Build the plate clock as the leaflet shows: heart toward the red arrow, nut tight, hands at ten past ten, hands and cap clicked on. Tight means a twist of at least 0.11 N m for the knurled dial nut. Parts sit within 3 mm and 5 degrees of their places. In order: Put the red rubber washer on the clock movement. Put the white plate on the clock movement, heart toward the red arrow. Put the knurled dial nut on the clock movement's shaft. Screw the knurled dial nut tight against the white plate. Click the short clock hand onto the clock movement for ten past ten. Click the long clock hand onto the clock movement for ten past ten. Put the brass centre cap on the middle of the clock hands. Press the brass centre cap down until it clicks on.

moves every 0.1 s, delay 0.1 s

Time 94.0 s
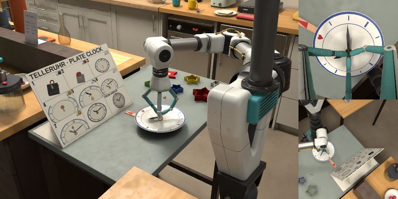C529 R509676517500600500581500441008t500491666i510506667m491506667e585610560

hold
R500501499
hold
hold
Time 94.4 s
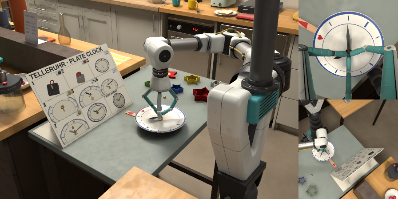C529 R509676517500600500581500441008t500491666i510506667m491506667e585610560

hold
R500501498
R500503498
R500504498
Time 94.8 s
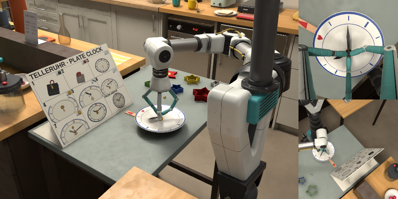C529 R509677517500600500580500441008t500491666i510506667m491506667e585610560

R500505499
Rt500504498i490497495m508497496
R500504499
hold
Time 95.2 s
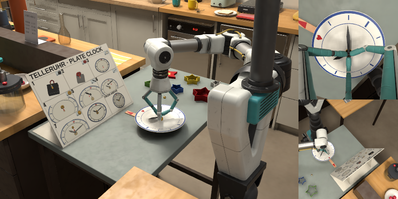C529 R509677517500600500581500441008t500491666i510506666m491506666e586610560

hold
Rt500502499i495498498m504498499
R500502499t500501500i499500500m501500500
R500501499t500499500i501500500m499500500
